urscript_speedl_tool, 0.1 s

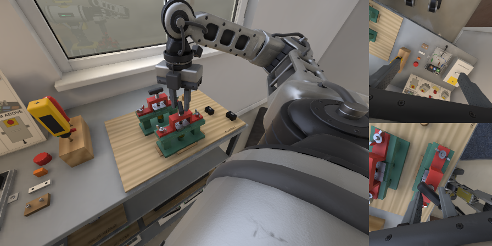R -12 242 333, 1 100 0, 93 -1 -37, 30. L -378 -78 44, 0 100 0, -67 0 -74, 110. Base. Head -48 44. Camera 428, 0 69 72, 100 0 0

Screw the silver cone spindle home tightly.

speedl(in_tool([0.002, 0.004, -0.024, -0.01, -0.01, 0.08]), a=5) # right
rq_move(185) # right
speedl(in_tool([0.000, 0.000, 0.000, 0.00, 0.00, 0.00]), a=5) # left
rq_move(0) # left
set_base([0.000, 0.000, 0.00])
set_head([0.00, 0.00])
